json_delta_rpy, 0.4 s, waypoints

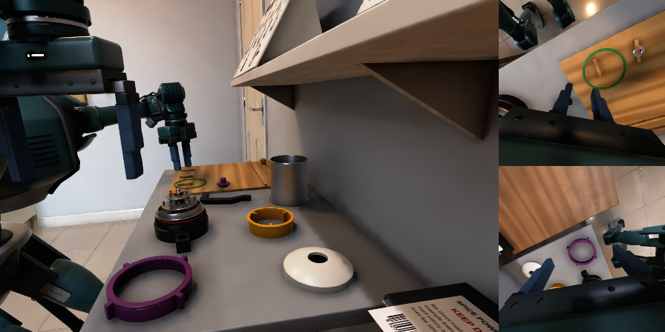R 331 -394 219, 0 0 -100, -98 21 0, 110. L 390 149 87, 6 -2 -100, 62 78 2, 35. Base. Camera 466 -706 286, 14 96 -25, 99 -16 -4

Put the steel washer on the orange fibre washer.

{"right": {"position": {"x": -0.1, "y": 0.0, "z": 0.0}, "rotation": {"roll": -0.1, "pitch": 0.0, "yaw": 0.0}}, "left": {"position": {"x": -5.3, "y": 112.1, "z": -9.0}, "rotation": {"roll": -1.1, "pitch": -0.5, "yaw": 26.3}}}
